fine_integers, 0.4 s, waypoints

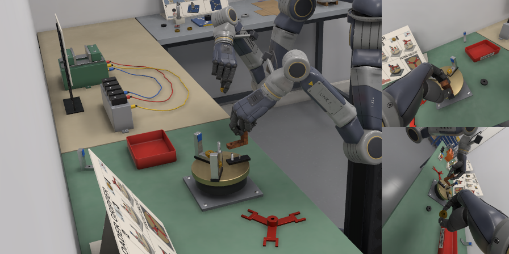R 398 -91 1043, 28 9 -96, 15 98 14, 10, tips 15 29 124, 15 63 125, 7 45 62, -10 43 56, -22 42 51. L 440 165 1022, 1 -34 -94, -100 -2 0, 9, tips 15 -35 124, 23 -59 125, 6 -58 125, -10 -42 56, -22 -41 51. Base. Camera 921 1373 1673, -24 -87 -44, -95 30 -8
39820,-9075,104325,2419,28517,1699,993,1497,2916,12440,1513,6336,12529,684,4482,6232,-999,4316,5567,-2192,4178,5073,44015,16531,102173,20602,-20098,3619,873,1523,-3501,12389,2311,-5917,12505,559,-5832,12521,-1035,-4245,5603,-2180,-4141,5115,0,0,0

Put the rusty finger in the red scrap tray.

39826,-9135,104304,2420,28516,1708,0,1591,3852,12159,1605,5492,12292,681,4485,6225,-995,4264,5590,-2123,4099,5147,49774,4055,101704,19016,-21507,3307,0,1721,-5451,11686,2190,-5015,12188,605,-4770,12031,-1059,-4271,5568,-2109,-4054,5189,4,1,-1
